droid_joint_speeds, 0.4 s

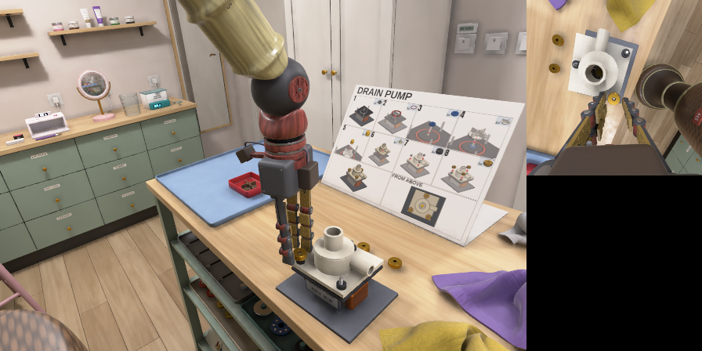R joints 2 8 36 100 0 35 69, 529 -16 99, 1 0 -100, -95 -32 -1, 32. Torso joints 255. Camera 209 -385 466, 54 73 -42, 77 -63 -11

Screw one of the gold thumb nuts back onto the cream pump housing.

[0.03, -0.02, 0.01, 0.02, 0.02, 0.00, -2.09, 0.76, 0.000]
